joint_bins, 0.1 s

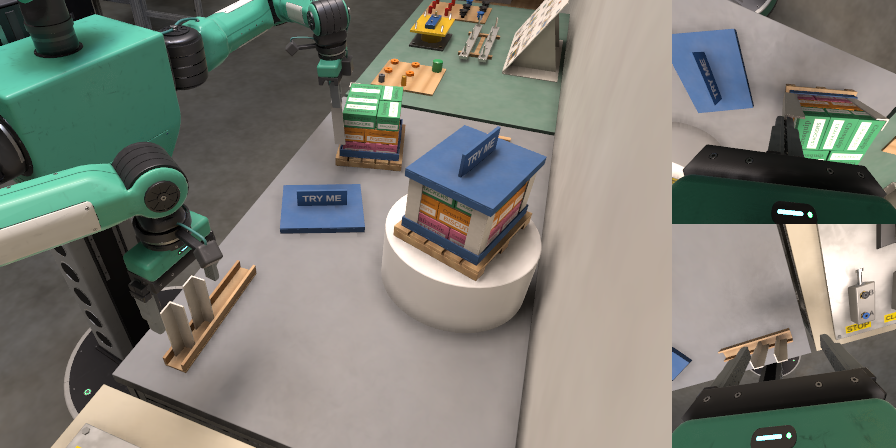R joints 113 47 -101 116 -74 88 -115, 501 -192 226, 0 0 -100, 4 -100 0, 103. L joints 90 98 -74 134 95 -102 54, 347 470 203, 5 10 -99, -32 94 8, 2. Torso joints 590. Base. Camera 935 -477 778, -40 64 -66, 85 53 0

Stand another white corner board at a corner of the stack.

128 128 128 128 128 128 128 240 126 130 127 126 125 129 129 0 128 128 128 128
